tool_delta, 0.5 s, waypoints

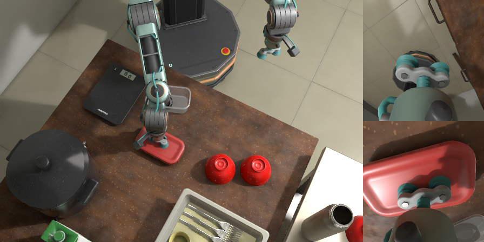R -93 1300 481, -2 100 -3, -88 0 48, 0. L 279 1099 714, 0 100 0, -96 0 -28, 40. Camera 2043, -1 92 39, 100 1 0

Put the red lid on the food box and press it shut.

R454515428501499483500 L500500500
